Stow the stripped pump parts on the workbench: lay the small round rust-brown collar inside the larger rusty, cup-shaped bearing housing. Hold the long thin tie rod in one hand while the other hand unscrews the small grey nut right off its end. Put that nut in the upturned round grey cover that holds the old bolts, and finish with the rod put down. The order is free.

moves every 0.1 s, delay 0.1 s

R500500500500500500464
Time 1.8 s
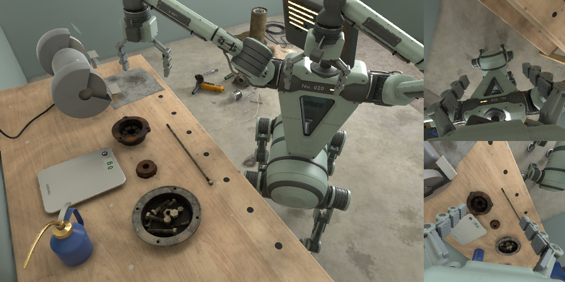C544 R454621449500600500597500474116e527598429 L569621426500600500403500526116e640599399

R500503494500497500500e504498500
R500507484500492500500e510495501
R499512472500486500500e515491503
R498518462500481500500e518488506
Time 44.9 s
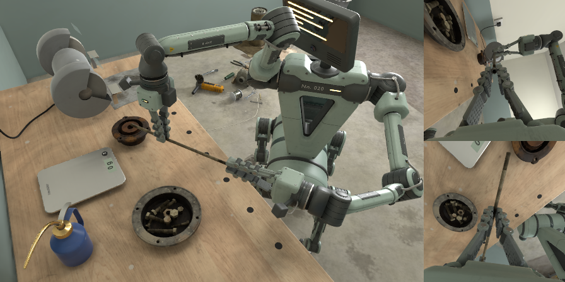C544 R469639401500600500549500587006e545584440 L515642375413501550499400501013e636673385

hold
hold
L500500500520499489500
L500500500539499478500
L500500500545500475500
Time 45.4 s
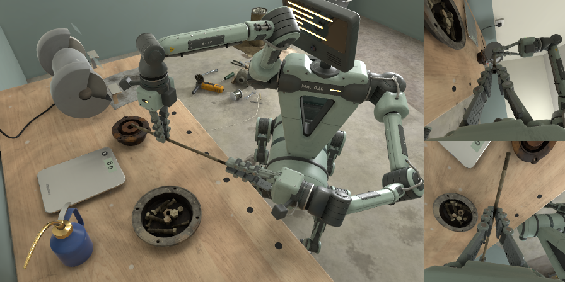C544 R469639401500600500550500587006e545584440 L515642375413501549492401488013e637673385

L500500499545500475500
L500500499545499474500
L501499500545499474500e510485496
L501500500545500474500
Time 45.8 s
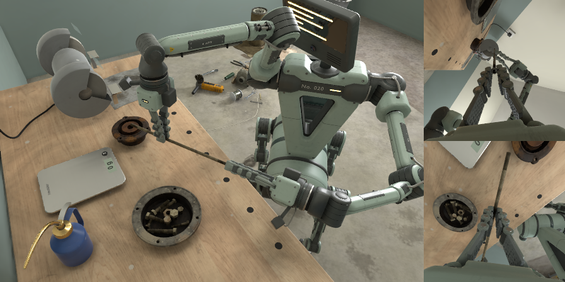C544 R469639401500600500550500587006e545584440 L515642375413500549460442430013e639668384

L500500500545500474500
L500500500545500474500
L501500500545500474500e507481497
L500500500545499474500
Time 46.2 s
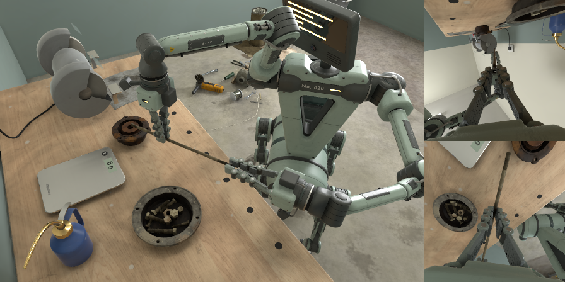C544 R469639401500600500549500587006e545584440 L515642375413500550452528417013e643660382

L500500500544500474500
L500500500544500474500
L500500500545500474500
L501499500545500474500
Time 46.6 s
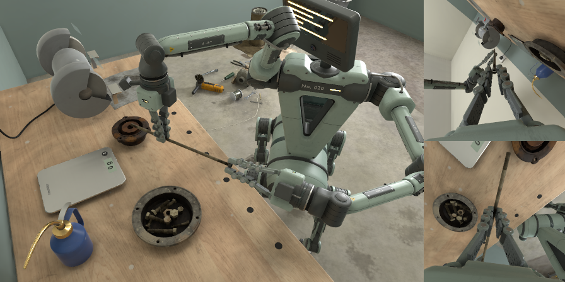C544 R469639401500600500549500587006e545583440 L515642375413500549477588459013e645653381

L501500500545500473500
L500500500545500474500
L500500500544500474500e501480501
L501500500544500474500
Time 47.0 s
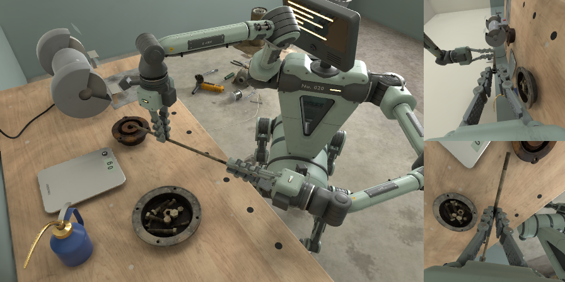C544 R469639402500600500549500587006e545583440 L516642375413500549511598519013e645648381

L501499501545500474500
L500500500545500474500
L500500500545500474500
L500500500545500474500e497480503
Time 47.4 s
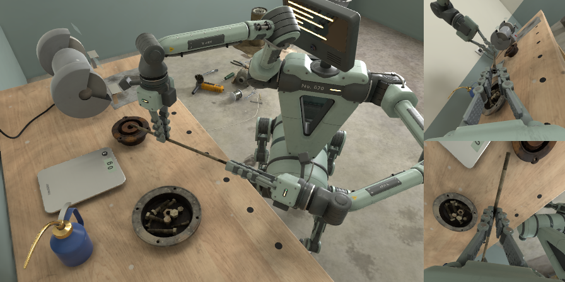C544 R469639401500600500549500587006e545583440 L516642375413500549544543579013e645639382

L501500500545500474500
L501499500545500474500
L501500499541500476500
L502500499525500485500
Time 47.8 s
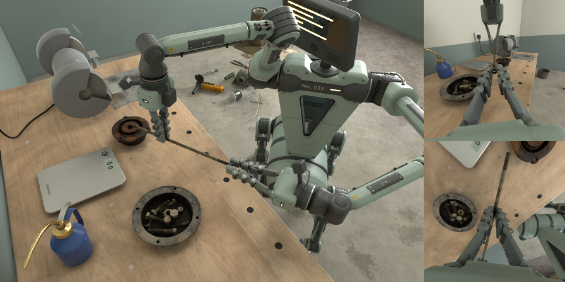C544 R469639401500600500549500587006e545583440 L516642375413500549546465582013e644631384

L503500498509500495500
hold
L501500499
hold
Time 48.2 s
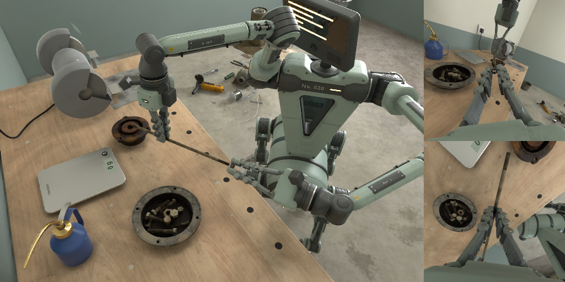C544 R469639401500600500550500587006e545583440 L517642374413500549542449575013e645631384

hold
L505500497
L510500494498500500500
R501500501500501500500 L510500492491499502500
R501502504500503500500 L505500492484499505500
